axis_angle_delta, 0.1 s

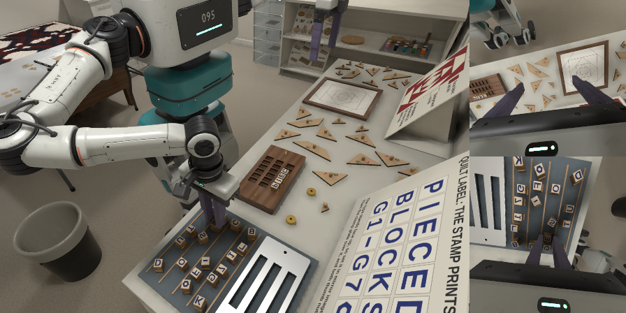R 394 -291 833, 0 0 -100, -100 -7 0, 24. L 339 340 1037, 0 0 -100, 0 100 0, 128. Base. Camera 691 -540 1387, -49 56 -67, 77 63 -4

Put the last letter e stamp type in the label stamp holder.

right position: 0.0 0.0 -1.4; rotation: 0.32 -0.21 0.92 0.2
left position: 0.0 0.0 0.0
